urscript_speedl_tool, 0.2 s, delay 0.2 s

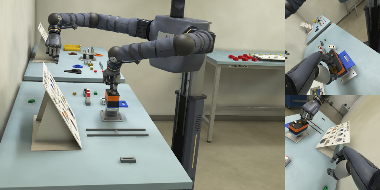R -408 402 2000, 0 100 0, 18 0 -98, 10, tips 16 29 125, 15 65 125, 7 44 74, -10 40 66, -21 39 60. L -98 494 1823, 0 100 -1, 19 -1 -98, 18, tips 15 -30 125, 24 -62 126, 7 -63 125, -10 -40 66, -21 -39 60. Base. Camera 1490, 2 27 96, 100 -8 0

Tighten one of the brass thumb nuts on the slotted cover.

speedl(in_tool([0.000, 0.000, 0.000, 0.00, 0.00, 0.00]), a=5) # right
rq_move(227) # right
set_thumb([0.000, 0.000, 0.000]) # right
set_index([0.000, 0.000, 0.000]) # right
set_middle([0.000, 0.000, 0.000]) # right
set_ring([0.000, 0.000, 0.000]) # right
set_little([0.000, 0.000, 0.000]) # right
speedl(in_tool([-0.004, -0.001, 0.002, 0.00, 0.02, 1.91]), a=5) # left
rq_move(255) # left
set_thumb([0.000, -0.014, -0.008]) # left
set_index([-0.003, 0.012, -0.005]) # left
set_middle([-0.002, 0.010, -0.005]) # left
set_ring([0.000, 0.000, -0.008]) # left
set_little([0.002, 0.000, -0.010]) # left
set_base([0.000, 0.000, 0.00])
